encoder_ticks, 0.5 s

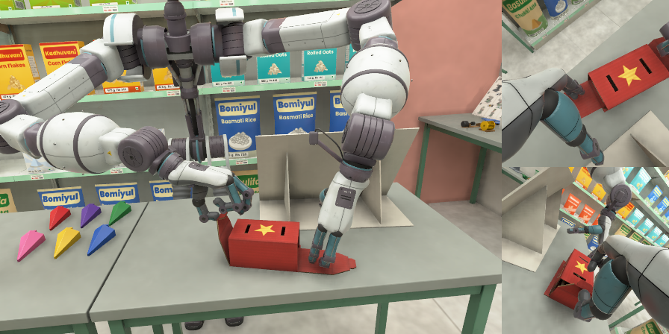R joints 83 31 -83 101 74 -33 -10, 643 147 106, 8 29 -95, 25 92 30, 27, tips 24 25 133, 25 91 135, 9 54 93. L joints 117 53 -127 84 115 -54 6, 662 360 65, -60 -7 -79, -77 32 56, 119, tips 21 14 152, 30 -130 154, 6 -130 154. Torso joints 502. Base. Camera 1286 174 463, -94 4 -34, 7 100 -6
2990,2403,1100,3199,2894,1672,1933,27,24,25,133,25,91,135,9,54,93,3374,2654,598,3009,3354,1432,2116,119,21,14,152,30,-130,154,6,-130,154,502,0,0,2048

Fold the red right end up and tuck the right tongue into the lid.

3005,2358,1100,3167,2880,1642,1958,26,24,26,134,24,91,135,9,54,93,3364,2645,600,2992,3369,1417,2103,119,21,13,152,30,-130,154,5,-143,152,502,0,0,2048
